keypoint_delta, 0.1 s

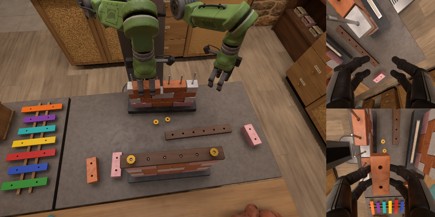R -47 506 366, 0 100 0, 9 0 -100, 33, tips 18 -25 145, 18 25 146, -18 25 146, -18 -25 146. L 242 562 433, 5 99 -13, 58 8 81, 49, tips 18 33 146, 18 -32 146, -18 -32 146, -18 32 146. Base. Camera 782, 2 88 48, 100 -2 0

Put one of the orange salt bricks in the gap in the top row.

R508489542505501487501501517t500525489i500462481m500463482r500538481 L500500500503500504497499497t500500500i500499500m500500500r500499500 B500500500
